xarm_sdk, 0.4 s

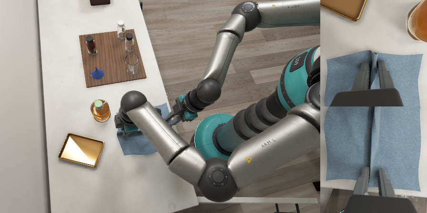R 324 264 16, 28 30 -91, 72 -69 0, 14. L 435 377 14, 10 10 -99, 73 -69 1, 14. Camera 283 554 765, 12 -40 -91, -86 -50 11
right.set_servo_cartesian([324.0, 263.7, 15.6, -179.9, -24.2, 46.2])
right.set_gripper_position(150)
left.set_servo_cartesian([435.1, 376.5, 14.2, 179.7, -8.2, 46.5])
left.set_gripper_position(152)

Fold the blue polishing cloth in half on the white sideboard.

right.set_servo_cartesian([325.7, 262.3, 11.7, -179.8, -24.0, 46.3])
right.set_gripper_position(109)
left.set_servo_cartesian([434.5, 375.8, 10.2, 179.7, -8.2, 46.5])
left.set_gripper_position(109)
